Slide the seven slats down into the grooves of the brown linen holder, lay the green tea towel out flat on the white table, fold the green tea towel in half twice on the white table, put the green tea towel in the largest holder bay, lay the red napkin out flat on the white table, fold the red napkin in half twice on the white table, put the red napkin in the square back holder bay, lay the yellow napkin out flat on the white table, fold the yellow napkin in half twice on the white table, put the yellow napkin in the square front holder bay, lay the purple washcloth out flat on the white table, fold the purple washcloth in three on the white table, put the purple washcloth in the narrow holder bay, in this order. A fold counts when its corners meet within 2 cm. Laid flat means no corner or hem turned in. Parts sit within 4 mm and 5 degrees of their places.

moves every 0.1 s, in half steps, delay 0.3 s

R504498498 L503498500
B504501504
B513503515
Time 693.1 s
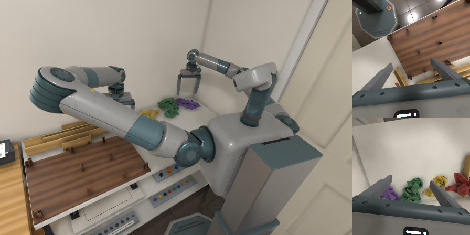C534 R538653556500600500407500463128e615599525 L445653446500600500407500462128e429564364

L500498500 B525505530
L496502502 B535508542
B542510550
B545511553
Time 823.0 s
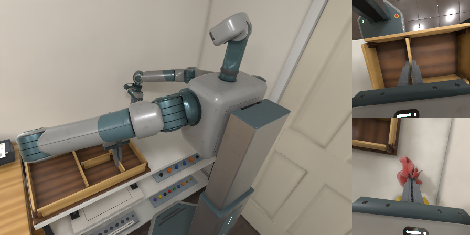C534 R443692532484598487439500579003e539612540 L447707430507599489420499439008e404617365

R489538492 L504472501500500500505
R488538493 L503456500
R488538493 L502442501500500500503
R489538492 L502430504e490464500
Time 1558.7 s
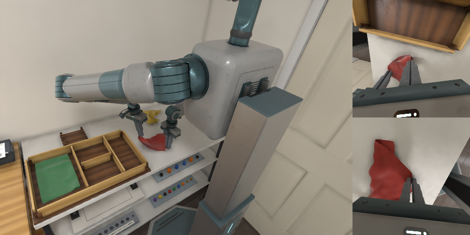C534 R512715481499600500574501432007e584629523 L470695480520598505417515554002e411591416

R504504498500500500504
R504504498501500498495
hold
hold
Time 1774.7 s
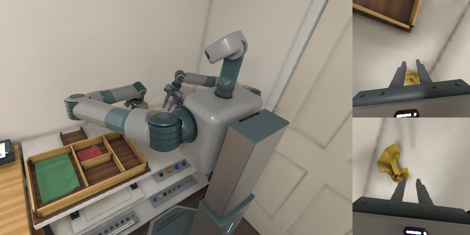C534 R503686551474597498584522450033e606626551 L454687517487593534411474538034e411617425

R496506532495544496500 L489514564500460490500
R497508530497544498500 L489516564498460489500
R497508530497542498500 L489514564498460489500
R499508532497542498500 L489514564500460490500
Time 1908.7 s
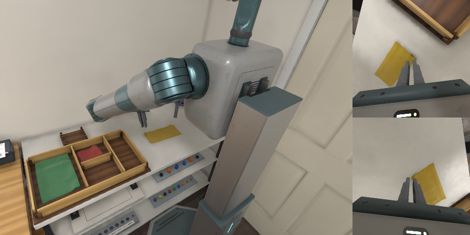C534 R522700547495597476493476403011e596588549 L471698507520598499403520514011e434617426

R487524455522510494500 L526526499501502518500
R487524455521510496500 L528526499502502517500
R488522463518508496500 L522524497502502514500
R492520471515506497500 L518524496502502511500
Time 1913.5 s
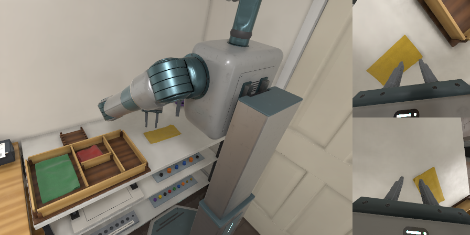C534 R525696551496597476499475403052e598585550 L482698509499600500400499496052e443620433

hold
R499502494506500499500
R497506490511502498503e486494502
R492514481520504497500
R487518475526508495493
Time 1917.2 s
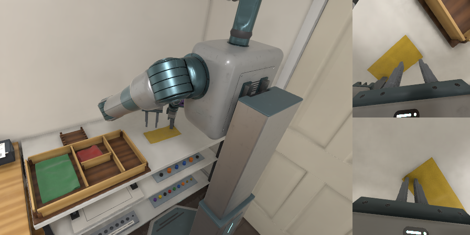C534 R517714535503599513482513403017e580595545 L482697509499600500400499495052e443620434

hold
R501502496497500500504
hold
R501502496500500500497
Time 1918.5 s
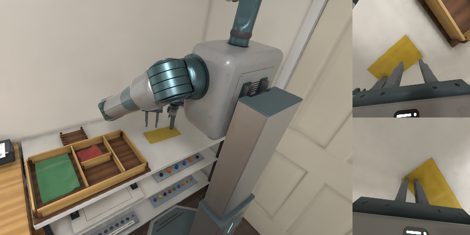C534 R517715535500600502482502402025e583595546 L482697509499600500400499495052e443620434

R504504505503500500505
R502504507
R502504507500500500505
R504504508
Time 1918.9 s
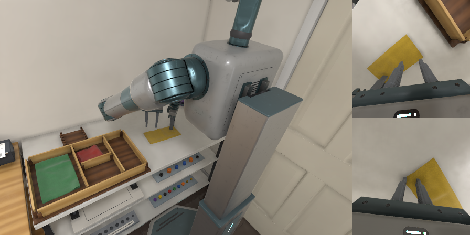C534 R517714535500600503482503402036e583594546 L482697509499600500400499495052e443620434

R504504508500500500505
R504504508
R505504506501500498504
R505502506
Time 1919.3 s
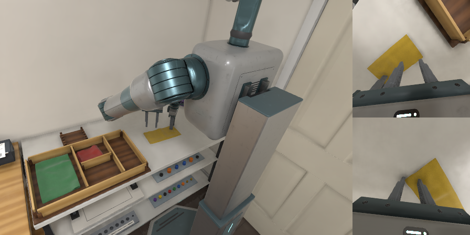C534 R518715537500600502482502402047e583594546 L482697509499600500400499495052e443620434

R504500505
R504496505
R502492504502500501500
R502486501500500500500
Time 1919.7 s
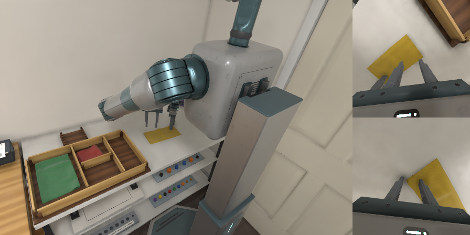C534 R518715538500600502482502402051e583594546 L482697509499600500400499495052e443620434

R500480500499500502504
R500476500
R502476501497500500500
R505472506494496501497
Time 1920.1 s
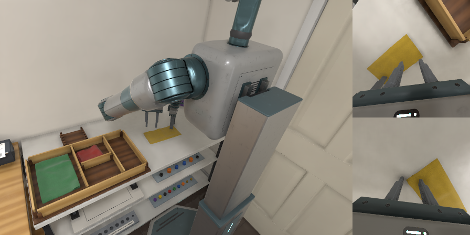C534 R518714538500600502482502402051e584594546 L482697509499600500400499495052e443620434

R509470514489494502500
R515464524485490503500
R519458532482488504500e529470512
R522454534479486504500
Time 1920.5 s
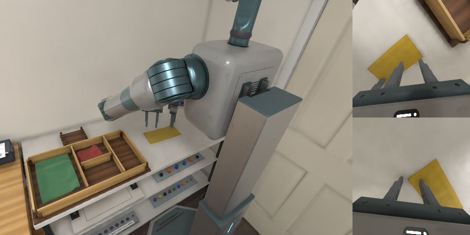C534 R519710539500600499483499401052e586591547 L482697509499600500400499495052e443620434

R522454537478486506500
R522454534478486506500
R520456533478486506500
R519464525482488504500
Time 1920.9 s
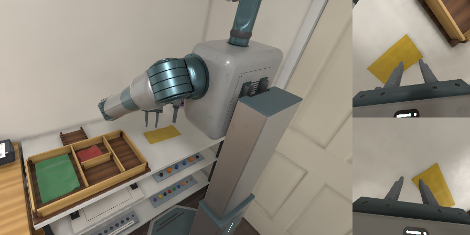C534 R521704544498600490489490401052e591587549 L482697509499600500400499495052e443620434

R514474518488492503500
R508484509
hold
R501496498500498500500
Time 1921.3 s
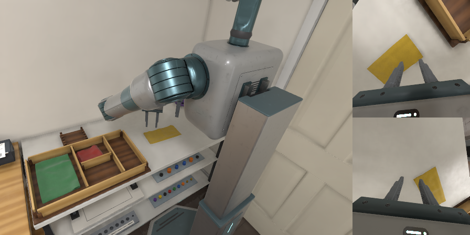C534 R525697551497597476498476403052e596584550 L482697509499600500400499495052e443620434

hold
hold
hold
hold
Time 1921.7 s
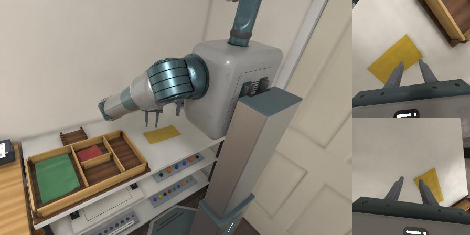C534 R526695552496597475500475403052e598584550 L482697509499600500400499495052e443620434

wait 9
R503496502 L501498498
R507492508 L504498498500498500500
R512488517497498500500 L508500499500496500500
R516484525497496500500 L512500501500494500500
R520482530497496500500 L513500503500494500500
R522480534497496500500 L513498503500494500500
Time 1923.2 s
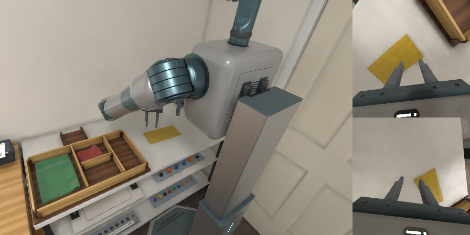C534 R526695552496597475500475403052e598584550 L482697509499600500400499495052e443620434

R522480534496496502500 L513498503500494500500
R523480535496494502500e499494502 L516498502500494500500
R523480535496494502500 L518500503501492498500
R522480537497494500500 L521500506501490498503
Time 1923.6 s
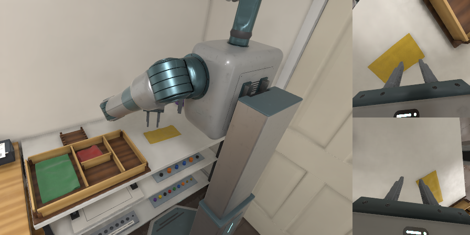C534 R528693557497596473502473404052e600583551 L484698510499600500400499492052e445621435

R523482533497494500500 L528502509500486500500
R521484531497494500500 L539502515500484500506e532502527
R523484530497492500500 L548504519500482500500
R524486531497492500500 L550504523500480500509
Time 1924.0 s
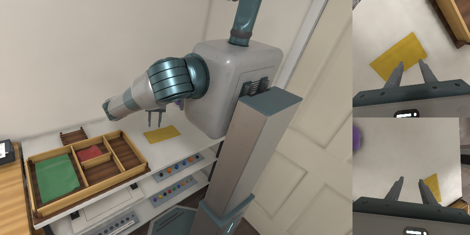C534 R533690564497595470506470405052e601582551 L487698511500600500401500487052e447621436

R524486528499492502500 L553504523500478500500
R522486527498492503500 L553506523500478500500
R522486524499492502500 L554506521502478501500
R519488522497492500500 L556508522502480501500
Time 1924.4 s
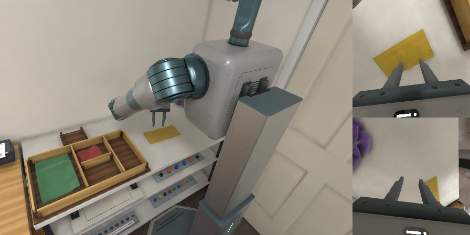C534 R536688570498595468510468406052e601581551 L494699515500600499403500477061e453622440

R515490517 L551510522502480501500
R508494509500496500500 L549514522500482500505
R505496504 L547518521500484500500
L546520522502484501500
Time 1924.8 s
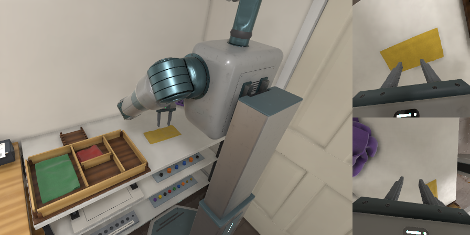C534 R540686574498594467514467406052e602581551 L502700518500600499406499466061e462624445

R502496497500500500500 L545520520502486501497
L544520521500486503500
L543520520500486503500
L541518519499486502500
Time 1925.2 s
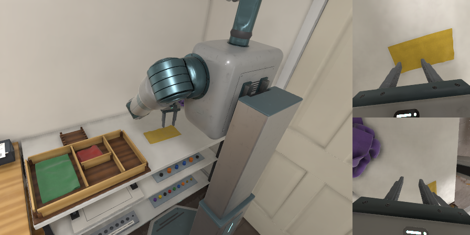C534 R541685576498594466516467407052e601582551 L510703523499600498410499457066e472624449

L532514514500488500500
L523508513
L512504504502496501500
hold
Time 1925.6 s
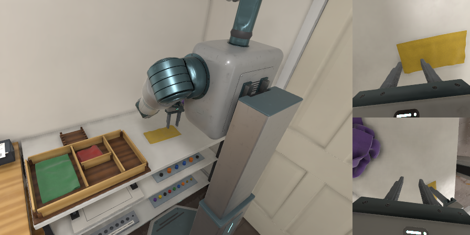C534 R541685576498594466516467407052e601582551 L518707527498600498414497448063e482624453

hold
L500498497
hold
hold
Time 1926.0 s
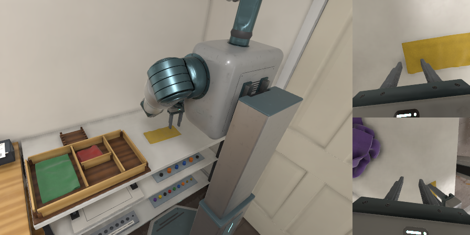C534 R541685576498594466516467407052e601582551 L521709529498600498416497445063e486623454

L500500497
L500502497
L500506497
L500510497
L500514497
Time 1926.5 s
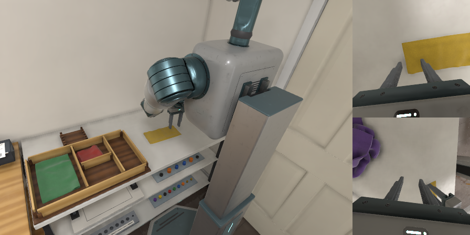C534 R541685576498594466516467407052e601582551 L521709529498600498416497445063e486623454

L500516497
L500518497
L498518496501500498503
L498516496
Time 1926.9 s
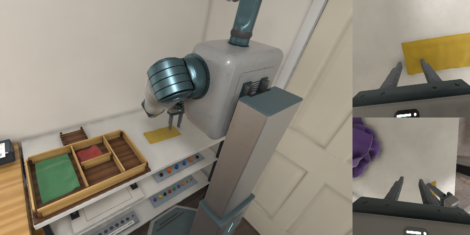C534 R541685576498594466516467407052e601582551 L521711529498600498416497445063e487624454

L496514495500500500492
L496510495
L496504495502500501493
L495504494
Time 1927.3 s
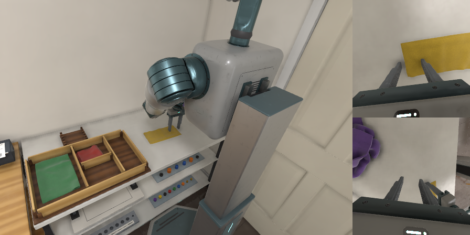C534 R541685576498594466516467407052e601582551 L521715529498600498416498445066e489624454

L492504491500500500496
L490504490
L492504491499500502495e498494506
L489504492e496494505
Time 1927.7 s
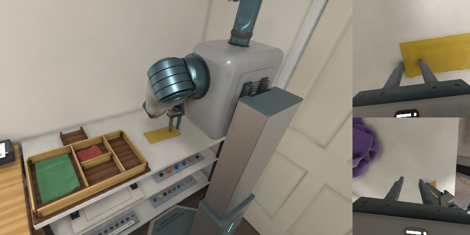C534 R541685576498594466516467407052e601582551 L521715529498600499416497445048e489625454

L492504491500500500496
L489504492
L490504490499500502496
L490504490
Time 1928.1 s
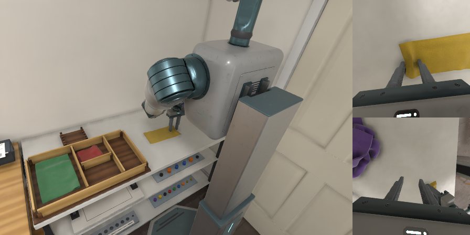C534 R541685576498594466516467407052e601582551 L520715528497600498416497446039e488624454

L492504491499500502497
L492504491
hold
hold
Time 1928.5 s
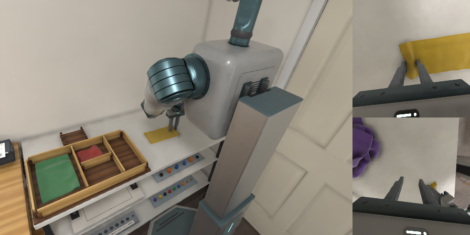C534 R541685576498594466516467407052e601582551 L519715528497600498416496446035e487624454

hold
L492504491
L492504491499500502496
L490506490
L490506490498498503495
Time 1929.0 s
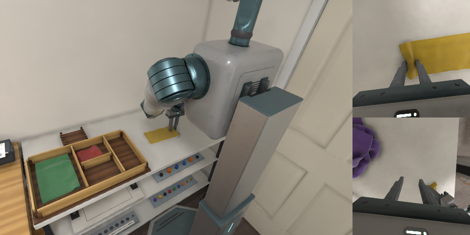C534 R541685576498594466516467407052e601582551 L519715527497600498416496446032e486625453

L488506489
L490506487498500503497
L487508487496500505500
L487508487496500505495
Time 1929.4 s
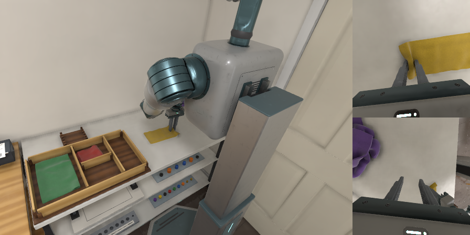C534 R541685576498594466516467407052e601582551 L518715527496600497416496446024e486625453

L487508487
L485508486496500505495
L484506485
L484506485496500505495
